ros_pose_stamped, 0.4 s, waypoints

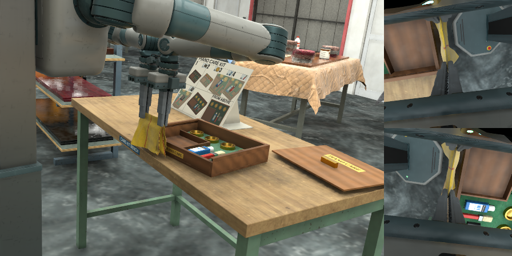R 386 -53 127, -5 0 -100, 100 -1 -5, 4. L 387 56 127, -5 0 -100, -100 0 5, 3. Base. Camera -496 -1137 526, 66 70 -28, 74 -66 9
right_pose: {position: {x: 0.3856, y: -0.0529, z: 0.1272}, orientation: {x: -0.710, y: -0.704, z: 0.018, w: 0.018}}
right_gripper: {position: 0.0043}
left_pose: {position: {x: 0.3868, y: 0.0563, z: 0.1267}, orientation: {x: 0.706, y: -0.708, z: -0.017, w: 0.019}}
left_gripper: {position: 0.0033}
base: {forward: 0.0000, left: 0.0000, turn_left: 0.000}

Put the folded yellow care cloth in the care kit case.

right_pose: {position: {x: 0.4873, y: -0.0536, z: 0.0731}, orientation: {x: -0.686, y: -0.682, z: 0.181, w: 0.178}}
right_gripper: {position: 0.0000}
left_pose: {position: {x: 0.4871, y: 0.0571, z: 0.0725}, orientation: {x: 0.683, y: -0.685, z: -0.179, w: 0.179}}
left_gripper: {position: 0.0000}
base: {forward: -0.0001, left: 0.0001, turn_left: 0.000}
